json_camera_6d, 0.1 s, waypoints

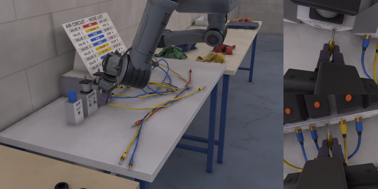R -30 -92 1705, -28 82 50, 42 -36 83, 12. L -173 33 1415, -28 82 49, 42 -36 83, 12. Base. Camera 625, -3 -92 -38
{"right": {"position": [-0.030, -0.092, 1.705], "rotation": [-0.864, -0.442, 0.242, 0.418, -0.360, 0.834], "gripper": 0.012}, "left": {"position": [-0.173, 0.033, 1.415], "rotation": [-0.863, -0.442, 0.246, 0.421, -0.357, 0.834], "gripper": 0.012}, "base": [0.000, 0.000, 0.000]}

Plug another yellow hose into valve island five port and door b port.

{"right": {"position": [-0.039, -0.095, 1.709], "rotation": [-0.863, -0.444, 0.242, 0.419, -0.361, 0.833], "gripper": 0.000}, "left": {"position": [-0.182, 0.031, 1.418], "rotation": [-0.862, -0.449, 0.236, 0.415, -0.358, 0.836], "gripper": 0.000}, "base": [0.000, 0.000, 0.000]}
